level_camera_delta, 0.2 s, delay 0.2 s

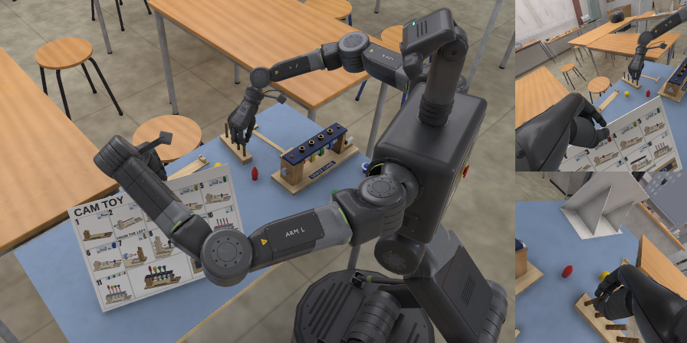R -47 1048 1168, 1 100 -1, -66 0 -75, 3, tips 15 38 124, 20 57 125, 3 56 125, -10 40 66, -22 40 60. L -240 825 797, 33 94 10, 29 0 -96, 0, tips 15 -38 125, 16 -55 126, 6 -43 74, -10 -40 66, -21 -39 59. Base. Camera 1878, 0 72 70, 100 0 0

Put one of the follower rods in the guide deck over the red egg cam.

R500480500500499500497t499503499i500500500m501498499r500500500l500500500 L500500500t500500500i501500500m500500500r500501499l500500500 B500500500
